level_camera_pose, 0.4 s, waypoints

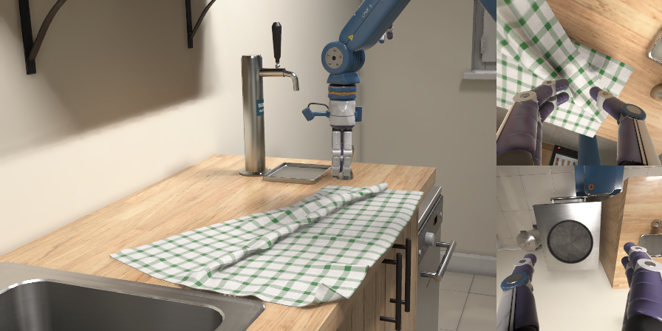R 374 114 1960, 0 100 0, -41 0 -91, 126, tips 0 -75 146, 12 74 147, -12 74 147. L 184 359 1441, -4 100 -3, 8 3 100, 30, tips 0 24 146, 12 -23 147, -12 -23 147. Camera 1340, -1 23 97, 100 4 0
R594528740500600500459500409126t500500500i500500500m500500500 L546590610496600497508503600030t500500500i500500500m500500500

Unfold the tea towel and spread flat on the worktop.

L563594623496600496512504599030
